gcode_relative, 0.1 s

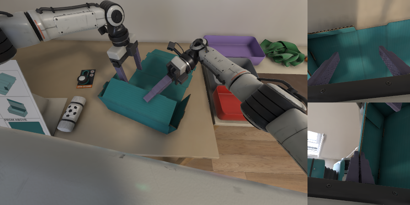R 408 93 121, -71 60 -38, 41 -9 -91, 2. L 548 196 73, -3 -15 -99, 97 -24 1, 105. Base. Head 12 58. Camera 137 14 543, 52 11 -85, 21 -98 0

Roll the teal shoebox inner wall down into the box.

T1 G91 G1 X0.0 Y0.0 Z0.0 A0.0 B0.0 C0.0 S2.1
T2 G91 G1 X-0.4 Y7.3 Z9.2 A0.0 B0.0 C0.0 S101.0
